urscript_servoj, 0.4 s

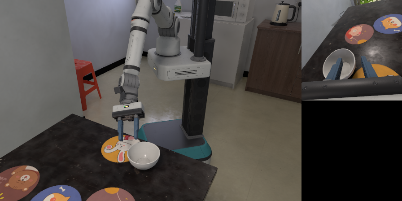R joints -58 57 89 141 29 40, 407 690 843, 16 84 -52, 92 -32 -23, 45. Torso joints 491. Camera 478 1350 1358, -19 -85 -49, -97 22 0
servoj([-1.0163, 0.9950, 1.5601, 2.4540, 0.5030, 0.7038])
rq_move(151)
set_torso([0.491])

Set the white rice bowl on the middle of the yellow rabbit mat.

servoj([-1.0340, 1.1159, 1.4230, 2.4630, 0.4840, 0.7101])
